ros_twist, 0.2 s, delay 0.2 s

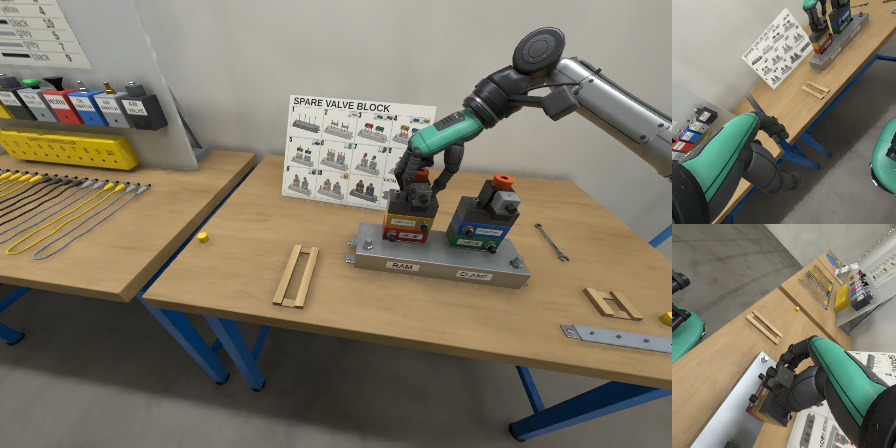R 529 -214 201, 1 -3 -100, 15 99 -3, 22, tips 15 30 123, 24 67 125, 5 66 124, -10 43 56, -22 42 51. L 268 330 302, -1 0 -100, -86 50 1, 55, tips 15 -12 124, 24 -81 125, 6 -82 126, -9 -40 66, -22 -39 59. Base. Camera 182 -10 429, 76 -10 -65, -11 -99 2

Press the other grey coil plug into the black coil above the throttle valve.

right_twist: {linear: {x: -0.002, y: -0.011, z: 0.010}, angular: {x: 0.00, y: 0.00, z: 0.00}}
right_gripper: {position: 0.007}
right_thumb: {thumb_x: 0.000, thumb_y: 0.000, thumb_z: 0.000}
right_index: {index_x: 0.000, index_y: 0.000, index_z: 0.000}
right_middle: {middle_x: 0.000, middle_y: 0.000, middle_z: 0.000}
right_ring: {ring_x: 0.000, ring_y: 0.000, ring_z: 0.000}
right_little: {little_x: 0.000, little_y: 0.000, little_z: 0.000}
left_twist: {linear: {x: 0.000, y: 0.000, z: 0.000}, angular: {x: 0.00, y: 0.00, z: 0.00}}
left_gripper: {position: 0.055}
left_thumb: {thumb_x: 0.000, thumb_y: 0.000, thumb_z: 0.000}
left_index: {index_x: 0.000, index_y: 0.000, index_z: 0.000}
left_middle: {middle_x: 0.000, middle_y: 0.000, middle_z: 0.000}
left_ring: {ring_x: 0.000, ring_y: 0.000, ring_z: 0.000}
left_little: {little_x: 0.000, little_y: 0.000, little_z: 0.000}
cmd_vel: {linear: {x: 0.000, y: 0.000}, angular: {z: 0.00}}
